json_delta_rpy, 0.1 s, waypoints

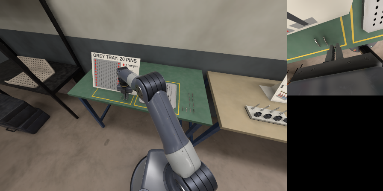R 469 430 44, -12 -1 -99, 1 -100 1, 7. Base. Camera 16 174 664, 62 16 -77, 25 -97 0

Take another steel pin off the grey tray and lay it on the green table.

{"arm": {"position": {"x": 14.5, "y": 3.7, "z": -20.0}, "rotation": {"roll": 0.1, "pitch": 2.5, "yaw": 0.0}, "grip": 0.05}, "base": {"forward": 0.4, "left": 0.0, "turn_left": 0.0}}
